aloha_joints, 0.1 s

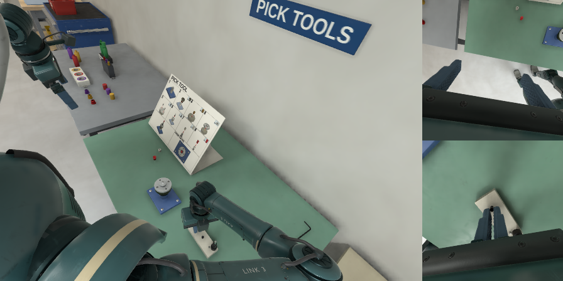R joints 64 60 -97 120 -117 72 27, 336 -235 36, -1 0 -100, 63 -78 0, 6. L joints 117 63 -88 122 98 -97 -155, 404 254 379, 30 2 -95, -54 -82 -19, 110. Torso joints 497. Base. Camera 29 -320 747, 71 20 -68, 37 -92 11
[2.038, 1.098, -1.542, 2.125, 1.716, -1.700, -2.710, 1.00, 1.124, 1.039, -1.694, 2.100, -2.034, 1.265, 0.465, 0.06, 0.497, 0.000, 0.000, 0.000]

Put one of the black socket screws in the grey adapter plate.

[2.038, 1.098, -1.542, 2.124, 1.716, -1.700, -2.712, 1.00, 1.189, 1.018, -1.669, 2.138, -1.970, 1.334, 0.433, 0.00, 0.496, 0.000, 0.000, 0.000]
